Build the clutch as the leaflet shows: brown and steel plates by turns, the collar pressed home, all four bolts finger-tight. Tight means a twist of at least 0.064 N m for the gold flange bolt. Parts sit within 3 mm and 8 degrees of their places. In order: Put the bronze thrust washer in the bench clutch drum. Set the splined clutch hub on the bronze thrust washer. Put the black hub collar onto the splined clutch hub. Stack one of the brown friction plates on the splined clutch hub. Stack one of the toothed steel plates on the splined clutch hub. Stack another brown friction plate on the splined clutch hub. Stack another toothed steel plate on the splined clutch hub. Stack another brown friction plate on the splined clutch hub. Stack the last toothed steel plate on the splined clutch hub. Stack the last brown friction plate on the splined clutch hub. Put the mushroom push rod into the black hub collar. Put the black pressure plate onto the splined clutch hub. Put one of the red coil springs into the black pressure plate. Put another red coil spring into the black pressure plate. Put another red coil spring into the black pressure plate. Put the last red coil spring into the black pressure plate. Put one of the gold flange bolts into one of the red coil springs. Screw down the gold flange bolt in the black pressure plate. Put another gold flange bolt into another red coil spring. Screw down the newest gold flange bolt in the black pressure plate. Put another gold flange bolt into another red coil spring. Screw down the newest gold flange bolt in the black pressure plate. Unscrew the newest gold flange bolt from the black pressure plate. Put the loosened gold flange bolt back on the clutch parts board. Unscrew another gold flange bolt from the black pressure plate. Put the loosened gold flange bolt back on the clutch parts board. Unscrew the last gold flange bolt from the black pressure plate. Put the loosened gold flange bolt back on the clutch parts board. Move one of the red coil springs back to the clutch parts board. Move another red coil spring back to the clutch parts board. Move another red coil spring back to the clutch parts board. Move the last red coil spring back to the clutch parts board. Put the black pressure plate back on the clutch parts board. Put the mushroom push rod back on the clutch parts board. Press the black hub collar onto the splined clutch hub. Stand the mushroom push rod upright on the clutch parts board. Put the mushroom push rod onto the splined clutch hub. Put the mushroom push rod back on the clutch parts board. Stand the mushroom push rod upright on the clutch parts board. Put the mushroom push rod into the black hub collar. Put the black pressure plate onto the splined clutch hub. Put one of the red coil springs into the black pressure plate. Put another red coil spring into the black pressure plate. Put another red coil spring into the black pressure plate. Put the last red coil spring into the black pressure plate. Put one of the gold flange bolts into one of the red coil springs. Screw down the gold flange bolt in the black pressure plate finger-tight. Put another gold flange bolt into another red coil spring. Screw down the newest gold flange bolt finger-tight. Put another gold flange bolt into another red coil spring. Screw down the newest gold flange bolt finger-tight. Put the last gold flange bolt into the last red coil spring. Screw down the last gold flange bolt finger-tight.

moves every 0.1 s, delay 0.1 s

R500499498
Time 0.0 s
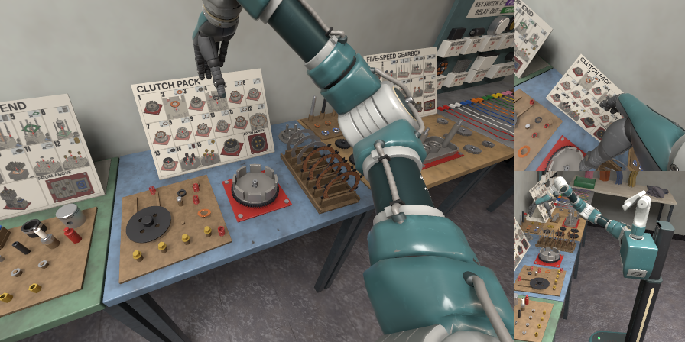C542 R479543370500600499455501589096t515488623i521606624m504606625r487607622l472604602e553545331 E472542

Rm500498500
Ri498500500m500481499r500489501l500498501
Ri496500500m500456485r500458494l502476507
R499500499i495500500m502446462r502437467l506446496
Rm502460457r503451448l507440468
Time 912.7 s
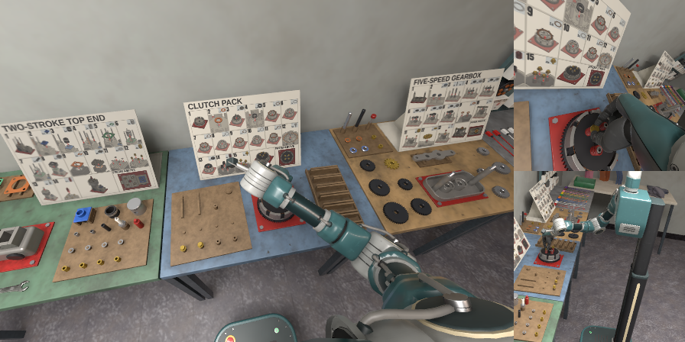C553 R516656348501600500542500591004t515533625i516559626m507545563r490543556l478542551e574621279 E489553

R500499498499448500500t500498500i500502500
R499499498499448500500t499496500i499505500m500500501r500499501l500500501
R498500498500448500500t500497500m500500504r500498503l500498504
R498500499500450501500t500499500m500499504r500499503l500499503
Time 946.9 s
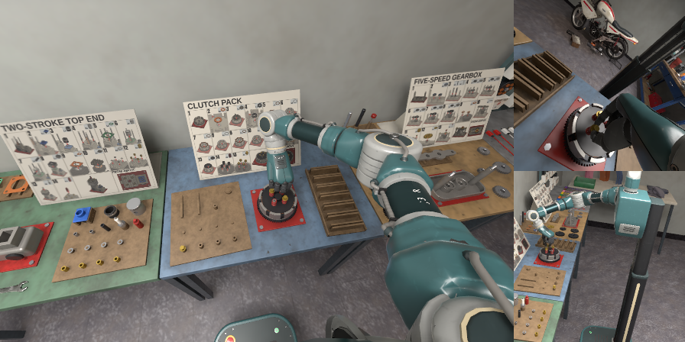C553 R525655349501600500504500400002t515534625i516558626m506543574r490540566l479539560e569583314 E489553

R499500499501554501500t501511496i501490496m500500497r500500497l501500497e533506484
R498500499501555501500t502511496i502489496r500500497
R499500500501556501500t502511496m500500497r500500497l501501497
R499500500501556501500t502511497m500500497r500500497e542501472
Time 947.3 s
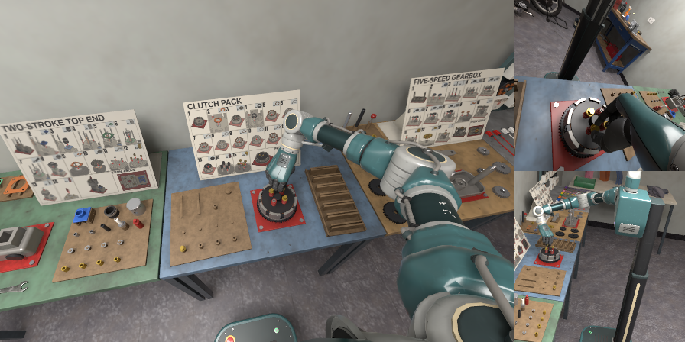C553 R525656349501600500431501428000t515535624i516557625m506543571r490540563l479539557e585586304 E489553

R499500499501555501500m500500497r500500497l500500498
R499500499501554501500m500500497r500500497l500500498e537492472
R499499499501548501500
R499500499502541500500m500500497r500501497l500501498
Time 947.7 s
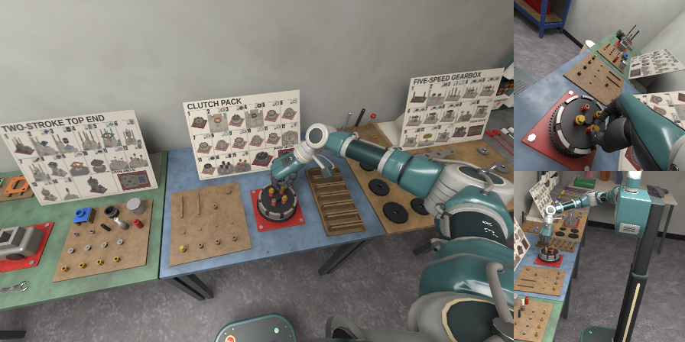C553 R525656350501600499400501500000t515535624i517557625m506544567r490540559l479540554e599583293 E489553

R498500499502537500500
R498500498501536500500m500500497l500501498e511503485
R498500498500536501500m500501498r499501499e507515482
R498500498500536501500e502526480
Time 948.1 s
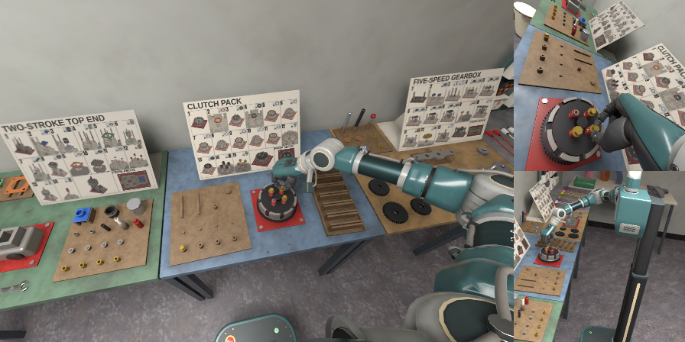C553 R524656350501600499415501553001t515535624i517557625m507544564r490541557l479541552e604584287 E489553

R498500499501540500500e494539477
R498500499501546500500t503511497m500501499r500501499l500501500e485547477
R499499499501551500500
R499500500501554500500
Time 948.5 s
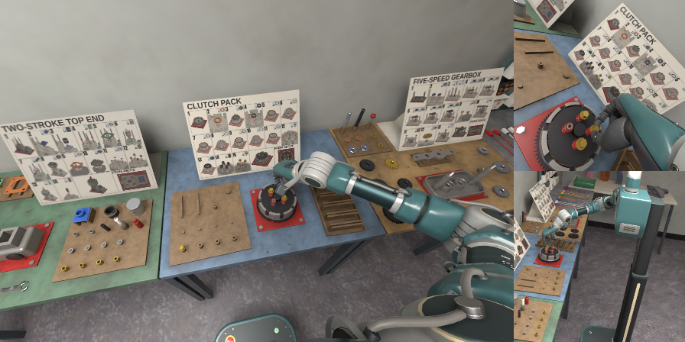C553 R524656350500600499453501588001t514535624i517557625m507545563r490542556l478541551e601597280 E489553

R499500500501556499500
R499499499500557499500
R499499499500557500500
R499499499500556499500e443525512
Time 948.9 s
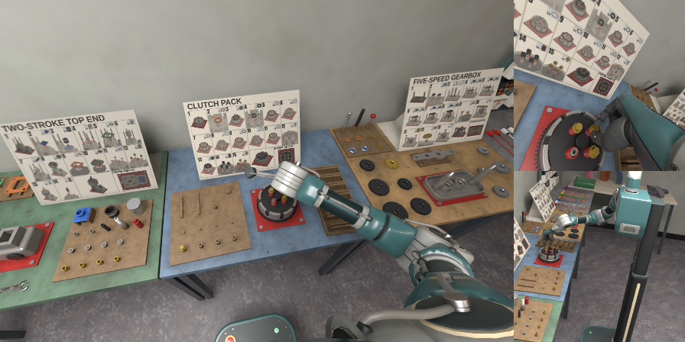C553 R525656350499600500542500591002t515534624i517557625m507545563r490542556l478542551e579617279 E489553

R498499498500541499500t504512496i501491497r500501500
R498499498499519499500
R499499498499505499500
hold
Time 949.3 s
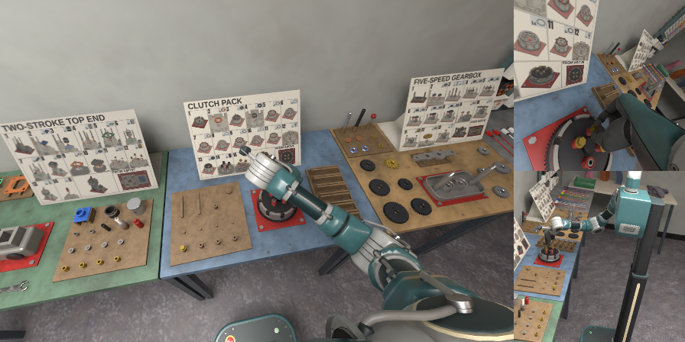C553 R525656350500600500579500562001t515535624i517557625m507545563r490543556l478542551e569621282 E489553

hold
R499499499499498500500t501505499i500495499
R499499498500495500500t499500500i500500499
R500499498500482500500t500499500i500501500
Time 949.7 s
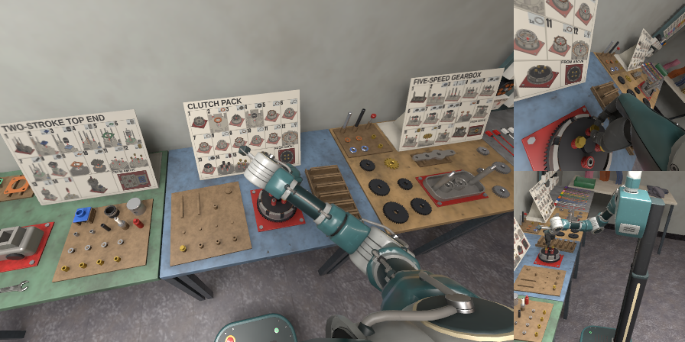C553 R525656349500600500578500563002t515534624i516558626m507545563r490543556l478542551e569621282 E489553

R500499499500463500500t500498500i500502500
R500498499500450500500t501498500i500502500e552475492
R500498498499446500500t500497500i500503500
R499499498499446500500t500497500
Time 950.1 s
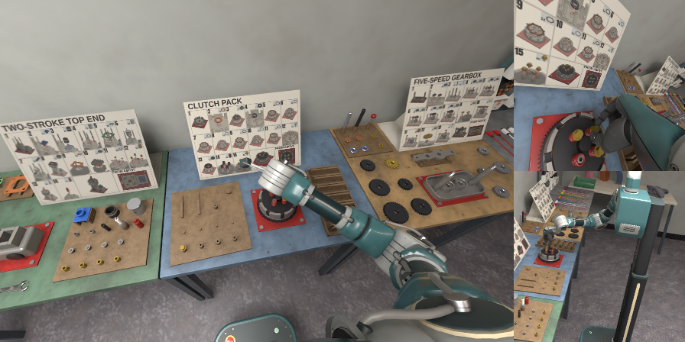C553 R525656350501600500532500595006t515532624i516560625m507545563r490543556l478542551e588612279 E489553

R498500498500446500500e543461498
R499500499500447500500t500499500i499502500m500499505r500498503l501498502
R499500499499447501500m500499504r500499503l500499503e527454512
R499499499499452501500m500499507r500498506l500498505e518451521
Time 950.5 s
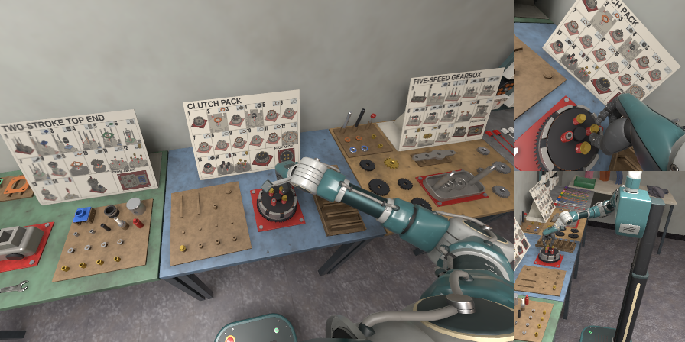C553 R524656349502600499454502589009t515529624i516563626m507544565r490542558l478541552e602595280 E489553

R501498500500459501500m500500503r500500504l500499503e510456523
R501499500500464501500m500500502r500500504e502468520
R500499500499465501500m500500502r500500502l501500502
R500499499499465500500r500500502
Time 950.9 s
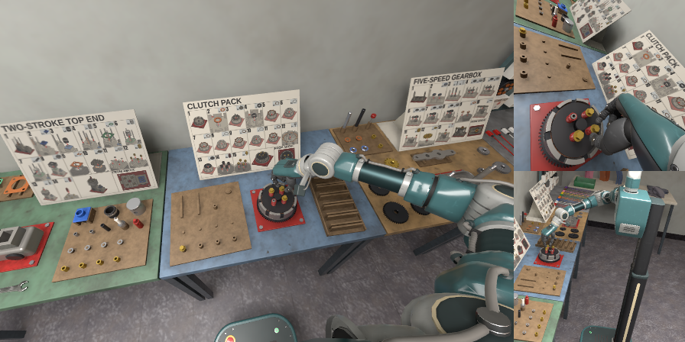C553 R525656349501600500412501547010t515529624i515564626m507544569r490541563l478540556e604582289 E489553

R499499498499463501500m500500502r500500502
R499499499500459501500m500500502l500500502
R498499499500452500500m499500502r500499501
R498499499499448499500m499500502r500499501e464505530
